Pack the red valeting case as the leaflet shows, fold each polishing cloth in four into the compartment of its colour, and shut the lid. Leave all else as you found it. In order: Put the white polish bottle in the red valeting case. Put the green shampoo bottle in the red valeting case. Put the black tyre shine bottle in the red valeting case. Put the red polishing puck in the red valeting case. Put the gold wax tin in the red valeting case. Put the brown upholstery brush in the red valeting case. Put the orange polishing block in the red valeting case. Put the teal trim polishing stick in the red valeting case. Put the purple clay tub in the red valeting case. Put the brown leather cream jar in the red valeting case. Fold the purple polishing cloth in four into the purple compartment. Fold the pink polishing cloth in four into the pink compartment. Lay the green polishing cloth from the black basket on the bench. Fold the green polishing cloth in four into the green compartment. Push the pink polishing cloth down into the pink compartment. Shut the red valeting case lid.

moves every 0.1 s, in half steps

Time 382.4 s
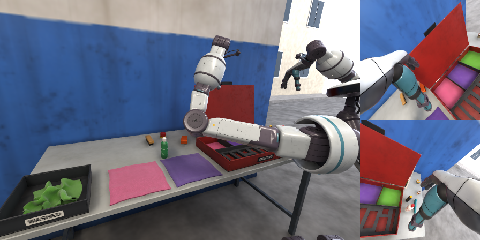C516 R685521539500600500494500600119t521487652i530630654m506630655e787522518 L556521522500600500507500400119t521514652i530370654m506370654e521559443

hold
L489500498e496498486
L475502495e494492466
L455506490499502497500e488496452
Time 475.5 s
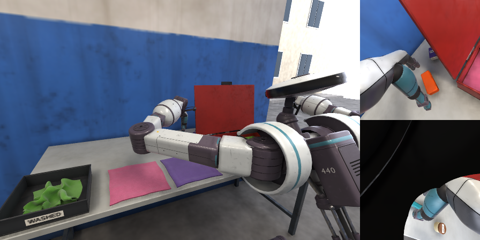C516 R717609582519598508409521465061t521517653i530599655m506599655e765565488 L510607558500600499491499400119t521512652i530373655m506372654e461572428

L522552542
L515558527
L508554514
L504546505
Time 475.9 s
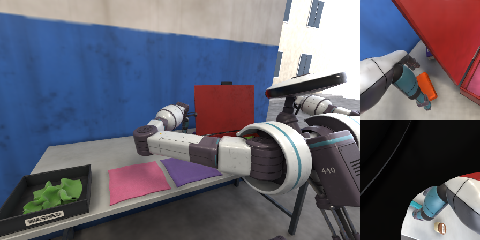C516 R717609582519598508409521465061t521517653i530599655m506599655e765565488 L512618563500600499491499400119t521512652i530373655m506372654e464577433

L502540501
L501534498
L501526498e498506496
L500518500
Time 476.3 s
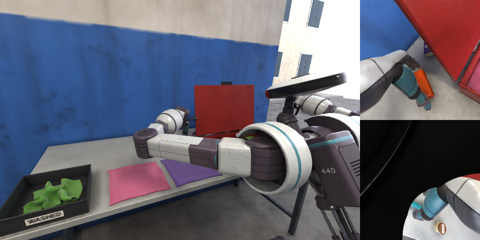C516 R717609582519598508408521465061t521517653i530599655m506599655e765565488 L513625563500600500491500400119t521512652i530373655m506372654e464580433

L500508500
hold
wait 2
Lt500495501i500502500m500504500
Lt500493501i500503500m500506500
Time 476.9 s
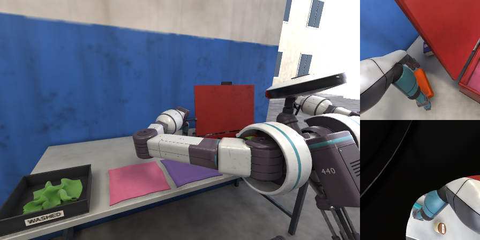C516 R717609582519598508408521465061t521517653i530599655m506599655e765565488 L513625563500600500491500400117t521511653i530374655m506372654e464581432

hold
Lt500496500m500506501
Lt500496500i500496498m500506500
Lt500501500
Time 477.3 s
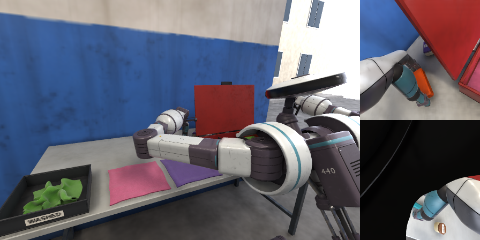C516 R717609582519598508408521465061t521517653i530599655m506599655e765565488 L513625563500600500491500400103t521504653i530381657m506380655e464581432

Li500491498m500504500
Lm500505500
Lm500505500
Lm500505500
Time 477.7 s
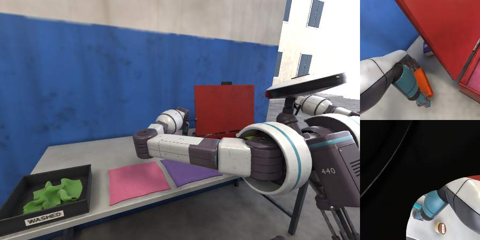C516 R717609582519598508408521465061t521517653i530599655m506599655e765565488 L513625563500600500491500400105t521506653i530375655m506386654e464581432

Lm500505500
Lt500495501i500501500m500501500
Lt500489502i500504501m500502500
Lt501484502i500507502m500503500
